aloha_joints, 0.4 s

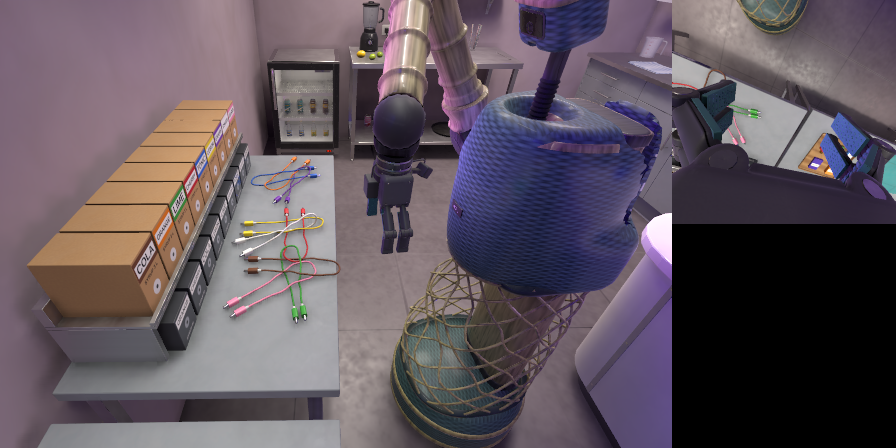R joints 152 -2 61 106 -27 -61 71, 485 233 1179, 0 0 -100, 0 100 0, 112. Torso joints 615. Base. Camera 674 780 1637, -12 -78 -61, -99 15 1
[2.653, -0.026, 1.056, 1.845, -0.470, -1.069, 1.244, 1.00, 0.615, 0.000, 0.000, 0.000]

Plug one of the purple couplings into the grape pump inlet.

[2.634, 0.016, 1.018, 1.849, -0.498, -1.068, 1.188, 1.00, 0.615, 0.000, 0.000, 0.001]
